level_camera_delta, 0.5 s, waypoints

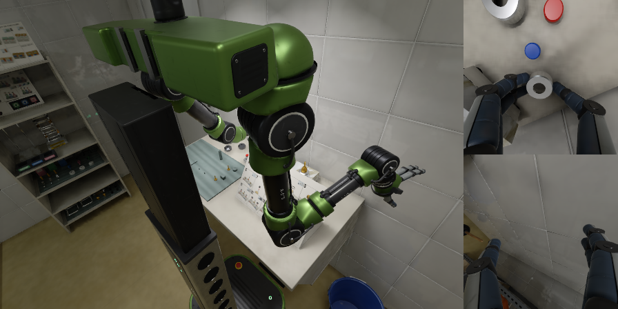R 537 644 543, 82 50 26, 43 -86 28, 126, tips 0 -75 146, 12 74 147, -12 74 147. L 88 920 1165, 1 100 -8, -2 8 100, 35, tips 0 26 145, 12 -26 146, -12 -26 146. Base. Camera 939, -7 61 79, 99 12 0

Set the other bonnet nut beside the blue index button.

R500500500500500500500t500500500i500500500m500500500 L503450496500500500519t500510500i500490500m500491500 B500500500
